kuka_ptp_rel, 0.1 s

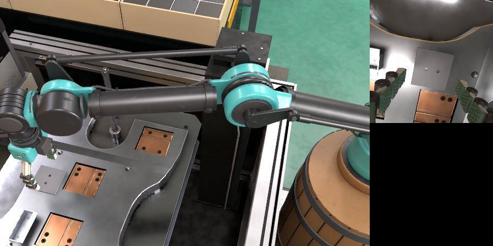R joints -20 68 89 -1 87 21, 1076 276 93, 5 0 -100, 0 -100 0, 82. Camera 582 677 990, 16 -58 -80, -96 -26 0

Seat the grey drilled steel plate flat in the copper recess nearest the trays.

PTP_REL {A1 -0.02, A2 0.07, A3 0.26, A4 0.00, A5 0.00, A6 0.03}
